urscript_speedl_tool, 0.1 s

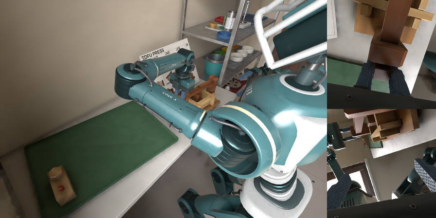R 428 488 778, -83 32 -45, 26 95 18, 110. L 95 492 661, -1 100 -1, 67 0 -74, 24. Base. Camera 1448, 2 64 76, 100 -3 0

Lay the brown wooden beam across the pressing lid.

speedl(in_tool([0.000, 0.000, 0.000, 0.00, 0.00, 0.00]), a=5) # right
rq_move(0) # right
speedl(in_tool([0.012, 0.000, -0.004, 0.00, 0.00, 0.00]), a=5) # left
rq_move(254) # left
set_base([0.000, 0.000, 0.00])
